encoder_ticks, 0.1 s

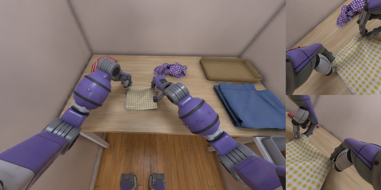R joints 41 24 -34 109 8 -55 31, 542 -67 845, 30 15 -94, 92 23 33, 0, tips 16 40 123, 23 54 125, 6 55 124, -10 43 56. L joints 56 17 -30 93 27 -84 18, 544 91 835, -18 -2 -98, -95 26 17, 0, tips 17 -42 123, 24 -57 125, 6 -56 125, -10 -43 56. Torso joints 443. Base. Head 0 54. Camera 154 0 1317, 58 0 -81, 0 -100 0
2514,2324,1658,3283,2137,1424,2399,0,16,40,123,23,54,125,6,55,124,-10,43,56,2686,2246,1703,3104,2350,1093,2253,0,17,-42,123,24,-57,125,6,-56,125,-10,-43,56,443,0,0,2048,2048,2667

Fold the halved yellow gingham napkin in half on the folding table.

2464,2320,1666,3287,2045,1517,2439,0,17,55,117,21,45,122,6,48,121,-10,43,56,2686,2246,1702,3104,2349,1094,2253,0,17,-56,117,22,-48,122,5,-47,120,-11,-43,56,443,0,0,2048,2048,2667
